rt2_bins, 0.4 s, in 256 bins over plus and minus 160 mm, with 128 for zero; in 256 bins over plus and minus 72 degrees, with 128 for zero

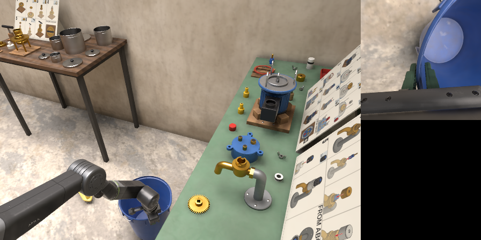R 683 84 229, 5 12 -99, 42 90 14, 15. Base. Camera 258 -601 1459, 55 56 -61, 68 -73 -6

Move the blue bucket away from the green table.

0 128 128 129 128 128 128 255 128 128 128
